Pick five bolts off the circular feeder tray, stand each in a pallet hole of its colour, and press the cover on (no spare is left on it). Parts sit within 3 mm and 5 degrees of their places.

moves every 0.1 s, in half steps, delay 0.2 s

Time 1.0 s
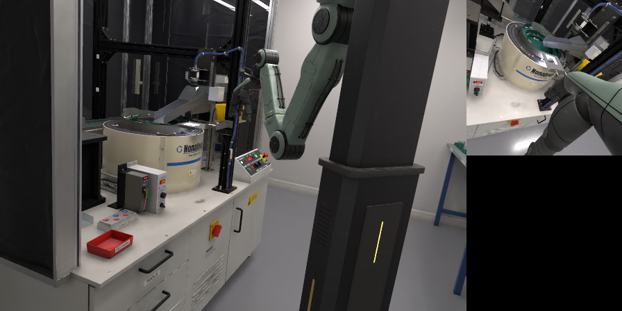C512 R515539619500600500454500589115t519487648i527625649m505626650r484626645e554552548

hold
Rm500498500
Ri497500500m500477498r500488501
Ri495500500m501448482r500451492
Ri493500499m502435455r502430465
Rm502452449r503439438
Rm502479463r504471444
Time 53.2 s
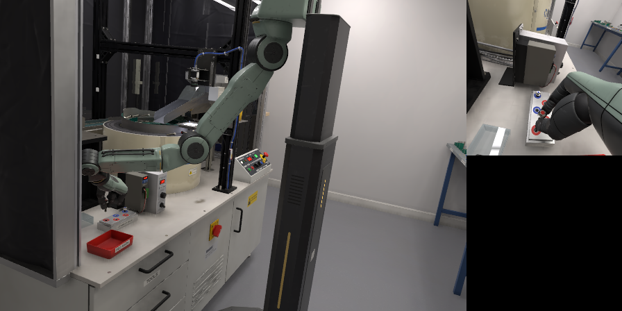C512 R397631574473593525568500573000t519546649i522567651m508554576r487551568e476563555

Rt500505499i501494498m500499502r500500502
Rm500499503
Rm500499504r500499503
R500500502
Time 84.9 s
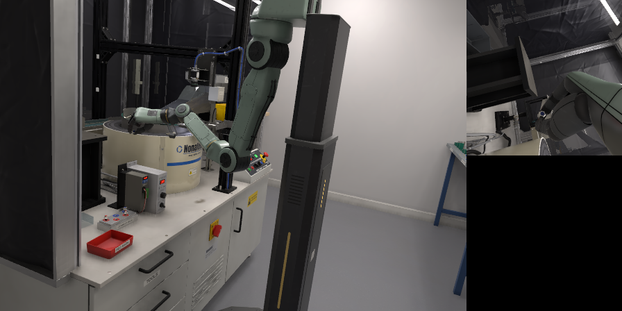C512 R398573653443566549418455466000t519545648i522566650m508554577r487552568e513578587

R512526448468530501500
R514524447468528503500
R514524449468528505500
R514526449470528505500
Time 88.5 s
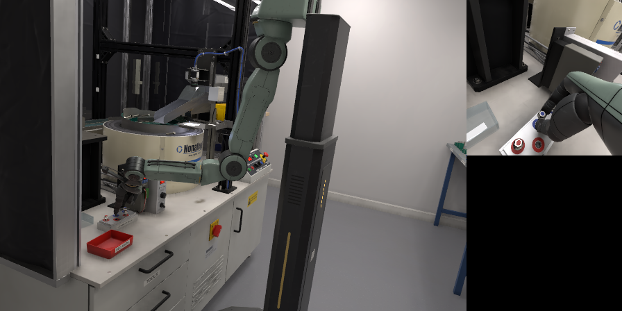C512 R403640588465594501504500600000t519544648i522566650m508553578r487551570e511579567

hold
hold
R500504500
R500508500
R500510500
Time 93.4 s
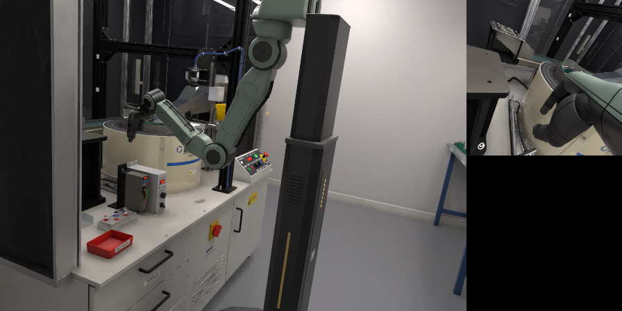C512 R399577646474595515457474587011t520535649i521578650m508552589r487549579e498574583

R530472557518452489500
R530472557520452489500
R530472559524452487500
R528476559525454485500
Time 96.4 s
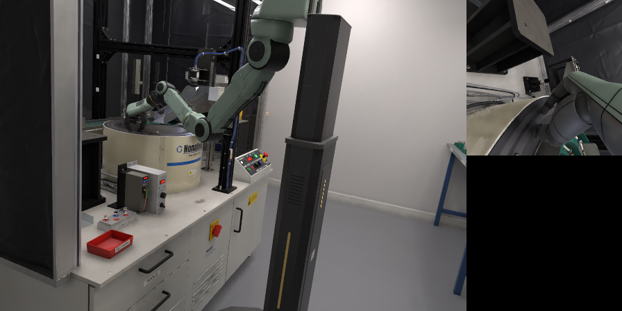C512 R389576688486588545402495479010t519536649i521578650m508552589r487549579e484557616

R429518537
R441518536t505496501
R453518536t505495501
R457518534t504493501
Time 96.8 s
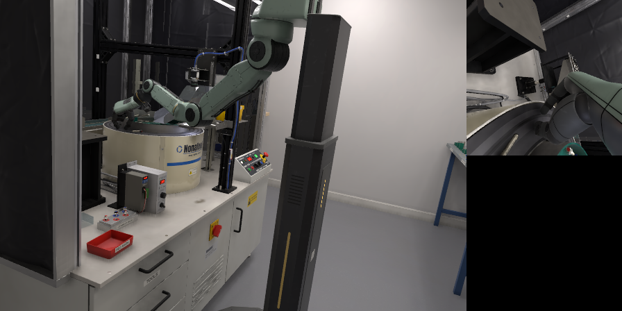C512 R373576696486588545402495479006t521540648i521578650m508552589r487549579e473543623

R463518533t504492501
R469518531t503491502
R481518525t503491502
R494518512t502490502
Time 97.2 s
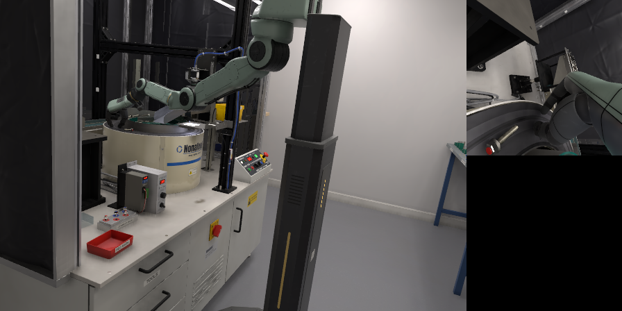C512 R364576703485588545402495479006t521539647i521578650m508552589r487549579e465528629

Rt502490503
Rt502489503
Rt502488503
R504510504t502488503
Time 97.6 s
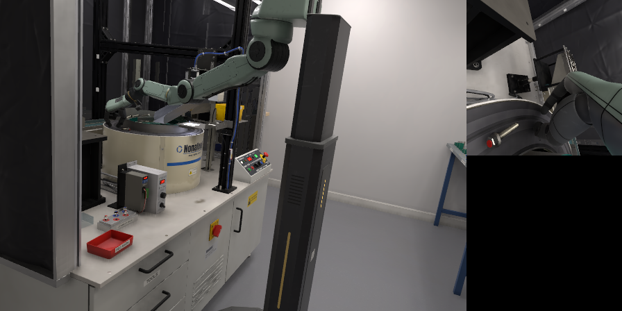C512 R362576704485588545402494479007t521538648i521578650m508552589r487549579e462521632

R504496504t502488502
R502478502t502491502
R500462500
R502446498502498502500t498506499
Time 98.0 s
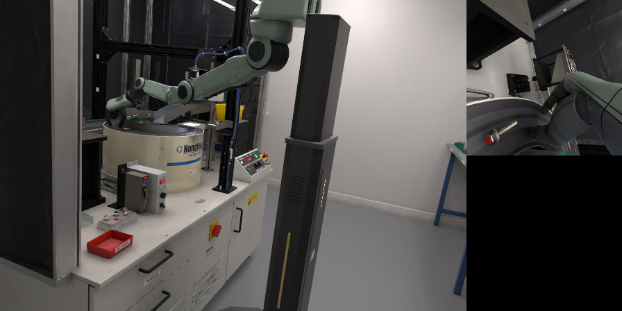C512 R362575705485588545402494479018t522528650i521578650m508552589r487549579e463522632

R504432498504494504500t498508498
R510432498508484508500t498508498
R520442493515472513500
R531460485521464517500
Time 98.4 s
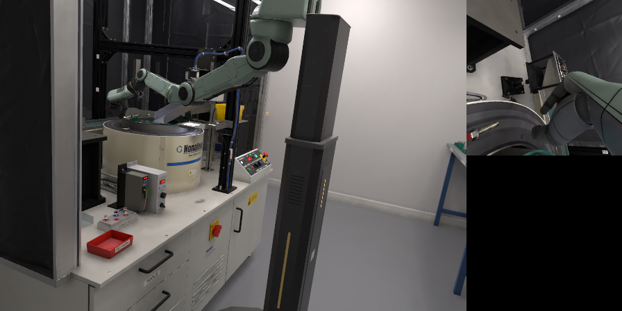C512 R363562705481587546404492475014t520532649i521578650m508552589r487549579e464523632

R537474481525462519500
R541488476527462519500
R545498474527464519500
R547508474527464519500
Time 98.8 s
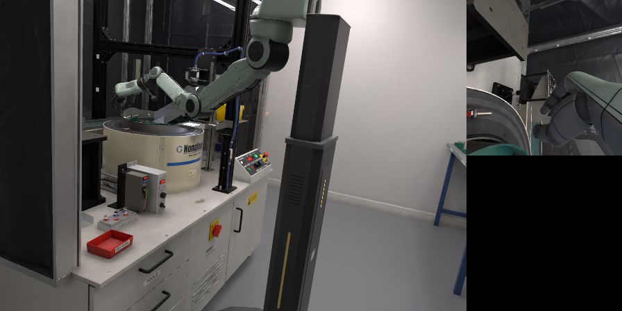C512 R369553701457574552415487448011t520535649i521578650m508552589r487549579e472535631

R547516472527464519500
R545528474527468517500
R539546477523472515500
R527552483516480511500
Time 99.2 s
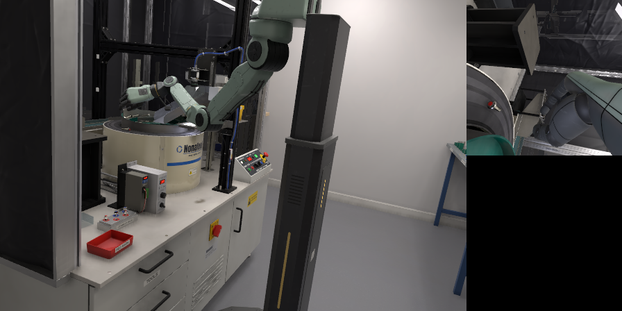C512 R378554695434555551434490425011t520535649i521578650m508552589r487549579e484548628

R514550491508490508500
R504536496
hold
R500502500
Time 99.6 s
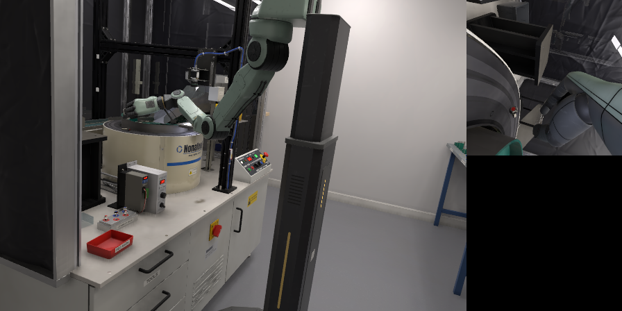C512 R383564692424544548445494417011t520535649i521578650m508552589r487549579e491555624

hold
hold
R490522504500498498500t500503500i500498500
R482542507500496498500t500503499i500497499
R486548505t499500500i499500500
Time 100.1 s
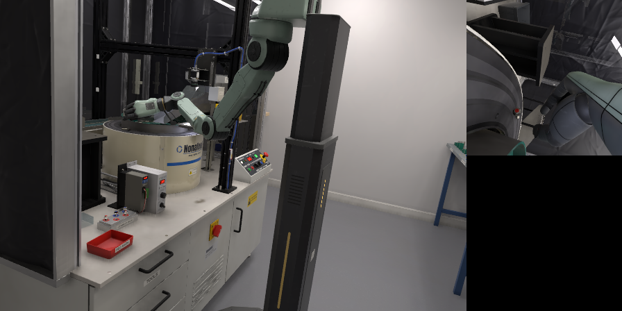C512 R383565692424544548445494417011t520535649i521578650m508552589r487549579e491556624

R496546502t500501500i499500500
R502534500t500504499i500497499m500500499r500500499
R502520498t500501500i500499500m500501500r500500501
Rt500502500i500498500r500499500
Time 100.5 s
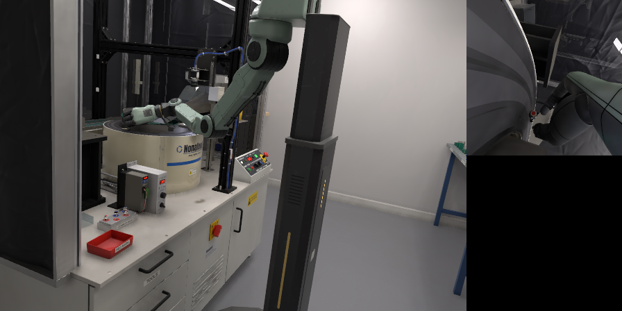C512 R380575693423545546446494416009t520536648i521577650m508552589r487549579e490554625

R500502500t500498501i500502501r500500501
Rt500499500i500501500
Ri500500501
R500502500t500501500i500499500
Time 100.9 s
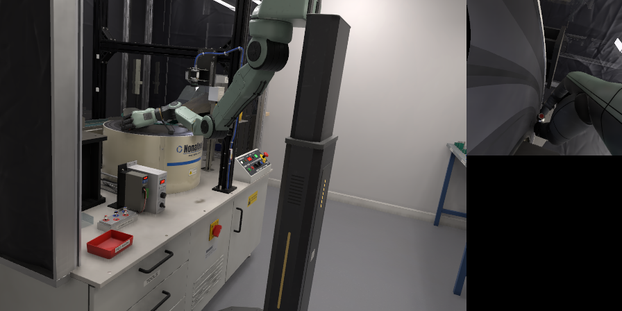C512 R380578693423544546446494416007t519538648i521575650m508553589r487548580e490554625

Rt500504500i500496500
R498502500i500494500
Rt501504500
R500502500t501504500i501495500
Ri501493499
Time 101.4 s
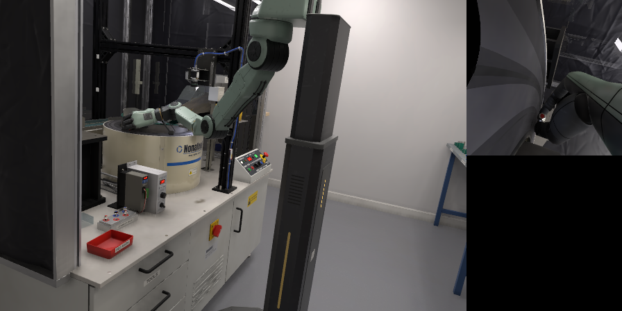C512 R380578693423544546446494416004t519540648i521573650m508553589r487549580e490554625

Rt501504500i501493500
Rt501504500i501494500
R500502500t501502499i501497498
R500498500t501506498i501494497m500500498r500500498
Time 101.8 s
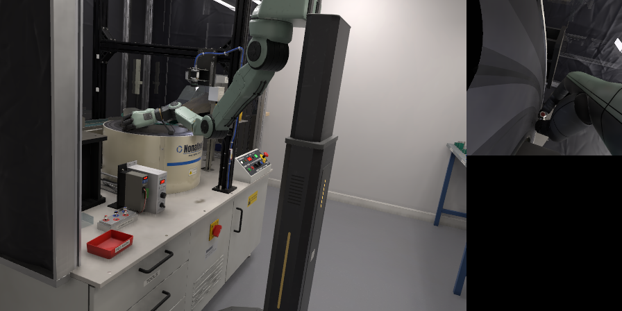C512 R380578693423544546446494416000t519543649i522568651m508553589r487549580e490554625

R500494500t502510496i502490495m500499496r500500496
R500484500t501508498i501492497
R500472500t501504499i501495499m500500496r500500496
R500458500t500502499i500496499m500500496r500500497
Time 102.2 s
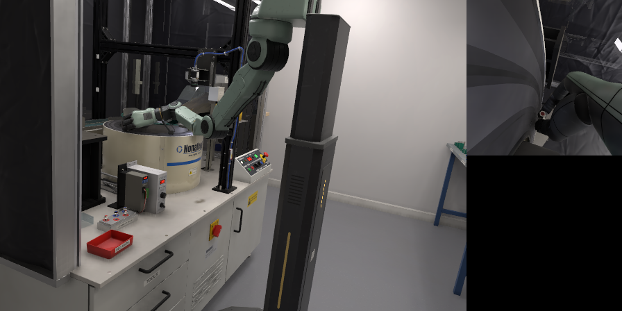C512 R381577693423545546446494416000t519544648i522566650m508553588r487549578e490554625

R500450500t500503499m500500496r500500497
R498468500m500500497r500501497
R498490500i501497499
hold
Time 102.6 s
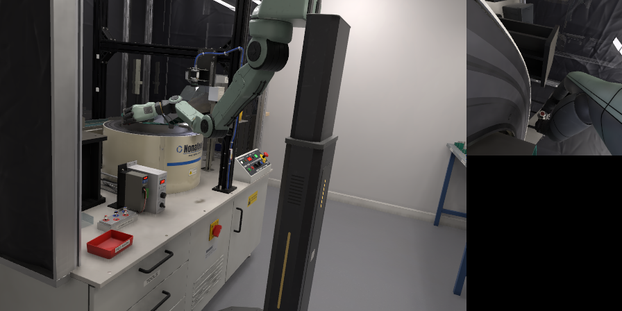C512 R381569693423545546446494416000t519544648i522566650m508552582r487549574e490554625

hold
R500482492496506500500
R499466484488512498500
R499472470476522495500
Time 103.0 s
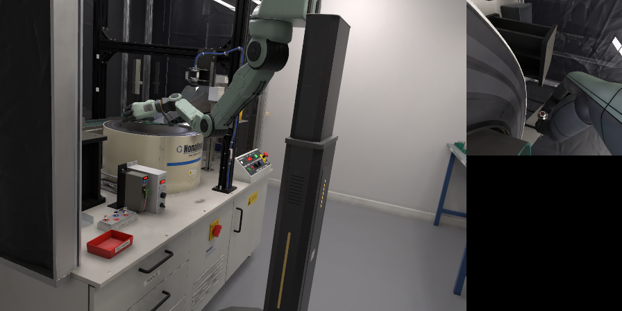C512 R380568693423545546446494416000t519544648i522567650m508553581r487550572e489553625

R498486456468532495500
R498496448466538497500t501504499i500495498
R500500446464538499500
R504504442464536501500t501505499
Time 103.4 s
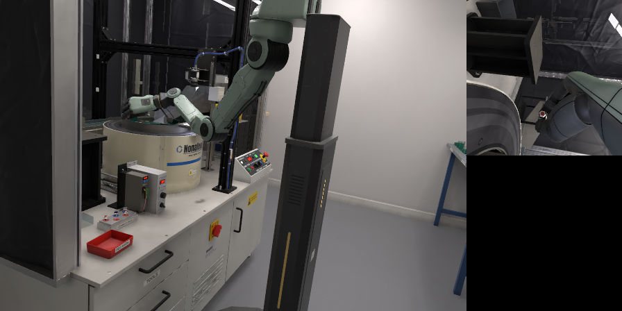C512 R381563687433555550432483428000t519544648i522567650m508553581r487550572e490558619

R506508440466536501500t501507498i501494498m500501498r500501499
R506510438466536501500t501508498i501493498m500501497r500501498
R506510436468536503500t501508498i501492498r500501497
R508514436468536503500t501509497i501490497m500500497
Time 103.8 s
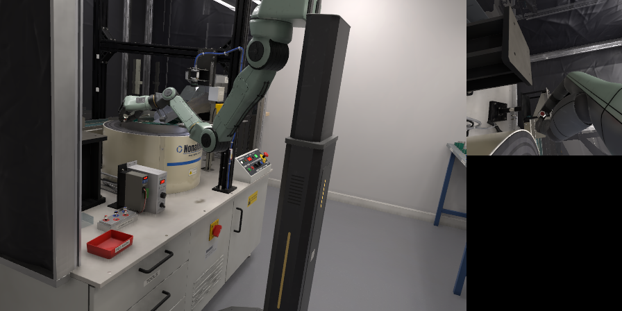C512 R382564674448569550416467458000t519544648i522566650m508553581r487550571e493566607

R510518434468538503500i502490497r500501498
R510522432468538503500t501510497
R510524432468538503500
R510528432468538503500
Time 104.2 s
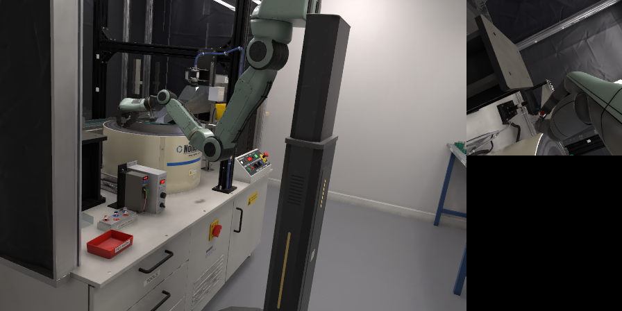C512 R384568659460580544409458493000t519545648i522566650m508554577r487551568e497571595

R510530432468538505500
R510534432468538505500
R510536432470540505500
R510538432472540507500
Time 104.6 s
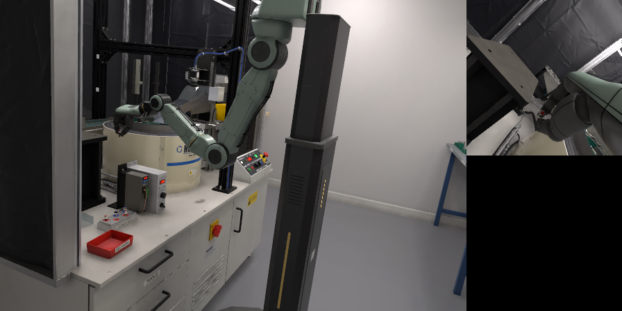C512 R387574643468589534414458530000t519545648i522566650m508553576r487552568e501575585

R514542431472542507500
R515544429472544507500
R515546429474544507500
R517548427476544509500
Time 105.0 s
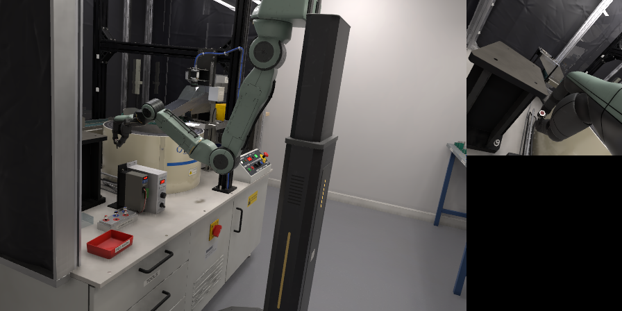C512 R389583627472593522432464564000t519545648i522566650m508553576r487552568e504577577

R519550427478546509500
R521552427478548509500
R521554427480550509500
R523554429480550509500
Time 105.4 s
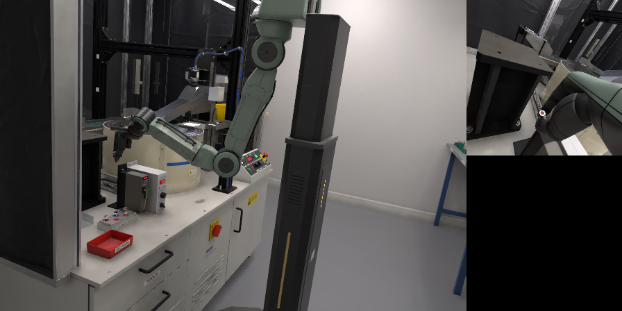C512 R394594611471595515461474588000t519545648i522566650m508553576r487552568e506578571

R522554433480550509500
R522556437480550509500
R522560439482550509500
R522564441482552509500
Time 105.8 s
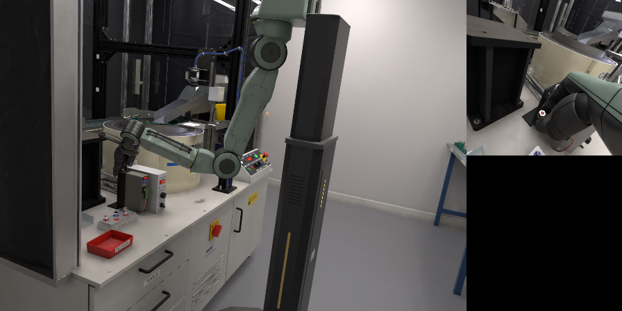C512 R399605595468594514500486599000t519545648i522566650m508553576r487552568e504577567

R520568447484548507500
R518572457488540502500
R515570471492528500500
R509556486494514500500
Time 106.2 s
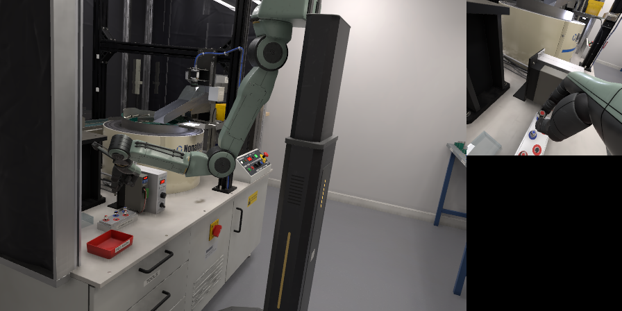C512 R403619583466593516538498592000t519545648i522566650m508553576r487552568e499575562

R506534496496506500500t502509497m500501499
R502512500
R500502500t502507498i501491497
Rt502504499i500495498m500500501
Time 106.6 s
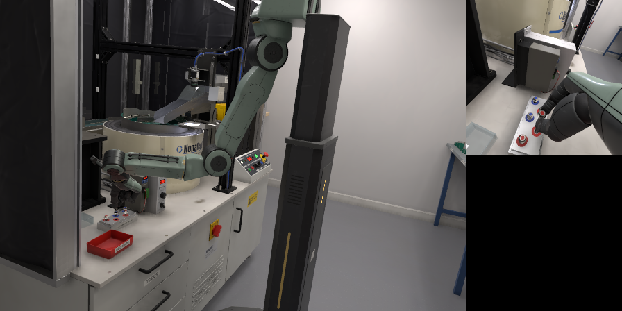C512 R406631579467593518551502586000t519545648i522566650m508554576r487552568e496574561

Rt502503499m500499502r500499502
R500510498502492498500m500499503
R502528498506480494500t501504499i501496499m500499503r500499503
R502534498508478494500m500499503
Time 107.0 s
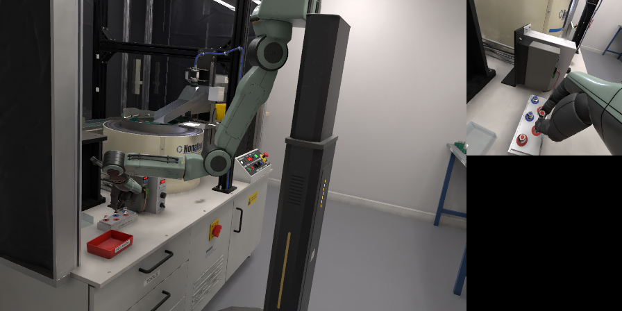C512 R406632579467593517551502586000t520544648i522566650m508554576r487551568e496574561

R502526500504488498500t500506499
R502520500i500494498
R500516500t500504499i500495499
R500510500
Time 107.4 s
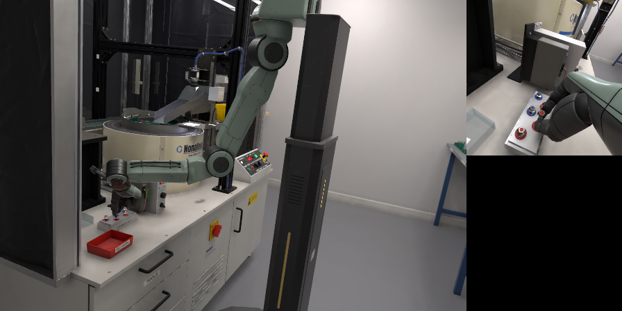C512 R406638578469593517540497592000t520544648i522566650m508553580r487550571e498575561

hold
hold
hold
R500506500
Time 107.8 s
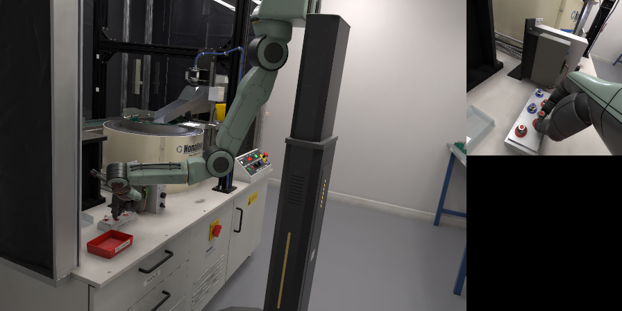C512 R406640578468593517540497592000t520544649i522566651m508553580r487550571e498575561

R500510500
R500510500
R500508500
hold
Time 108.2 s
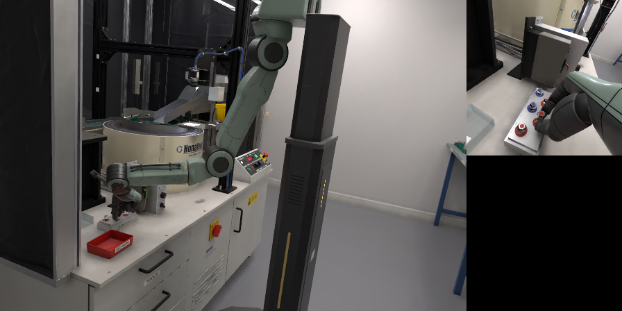C512 R406641578468593517540497592000t520544649i522566651m508553580r487550571e497575561

hold
R500502500t500504499i500497499r500500501
Rt500501500i500499500r500500501
Rt500499500i500501500r500500499
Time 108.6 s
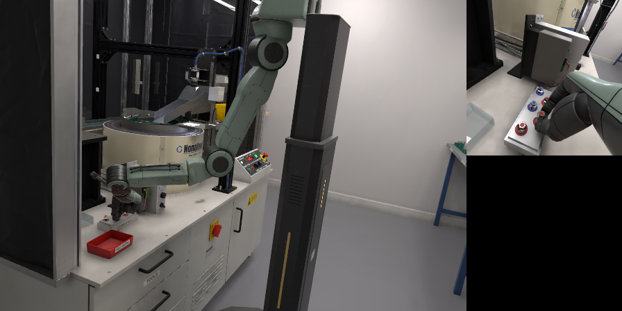C512 R406643578468593517540497592000t520544649i522566651m508553580r487550571e497574560

Rr500500499
Rt500498500
R500502500t500498500i500501500
Rt500495500i500503499
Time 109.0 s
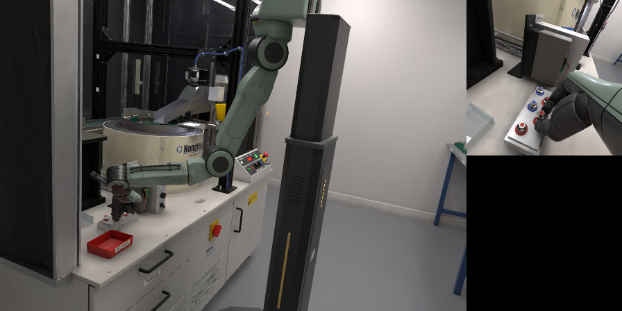C512 R406643578468593517540497592000t520544648i522568651m508553580r487550571e497574560

Rt500491500i499509499m500500503r500499503
Rt500486500i499510499r500498506
Rt499487500i499507500r500499506
Rt498489500m500500503r500499505
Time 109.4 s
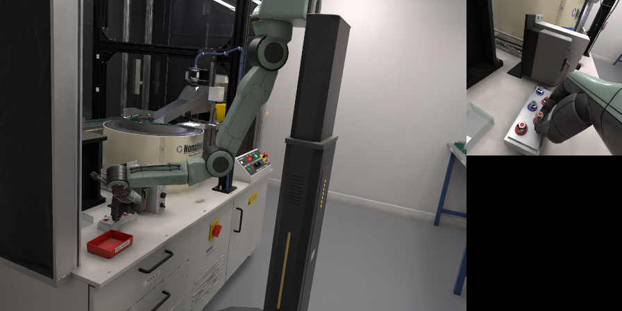C512 R406643578468593517540497592002t520541648i522571650m508553581r487550571e497575560

Rr500500503
Rt499496501m499500503r500500502
Rm499500503
Rt499499502r500500501
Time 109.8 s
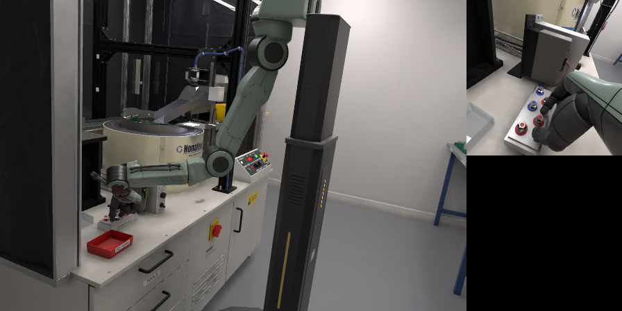C512 R406643578468593517540497592017t520529648i521578650m509552585r487548578e497575560

Rm500500503
Rt499500501
Rt499500500
R500496500t499501500
R500486502t499501500
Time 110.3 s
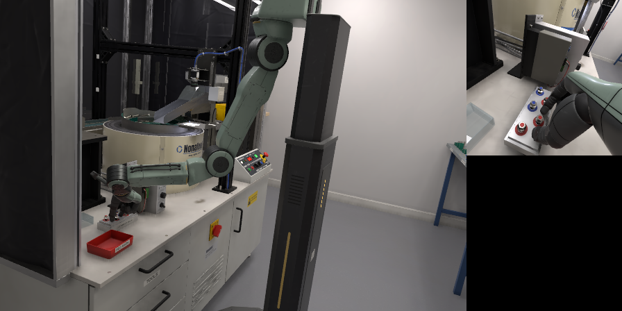C512 R406642578468593516540498592016t519530649i521578650m508552589r487549580e497575561

R498474502t500503500
R500464500t501504500
R500450500t501504500
R500440500
